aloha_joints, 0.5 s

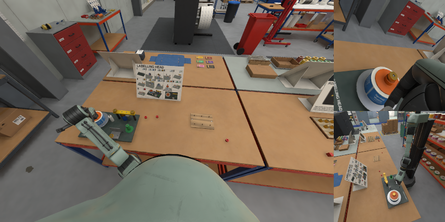R joints -59 29 105 -12 -98 14, 420 525 151, 1 0 -100, 77 63 1, 8, tips 19 38 148, 21 75 150, 9 54 76, -13 52 67. Torso joints 656. Base. Head 7 52. Camera 105 10 769, 61 8 -79, 12 -99 0
[-1.036, 0.500, 1.834, -0.214, -1.710, 0.252, 0.07, 0.019, 0.038, 0.148, 0.021, 0.075, 0.150, 0.009, 0.054, 0.076, -0.013, 0.052, 0.067, 0.656, 0.000, 0.000, 0.000, 0.125, 0.907]

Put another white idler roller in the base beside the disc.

[-1.035, 0.489, 1.830, -0.213, -1.694, 0.254, 0.00, 0.022, 0.053, 0.144, 0.023, 0.060, 0.146, 0.009, 0.054, 0.076, -0.013, 0.051, 0.068, 0.656, 0.000, 0.000, 0.001, 0.124, 0.907]
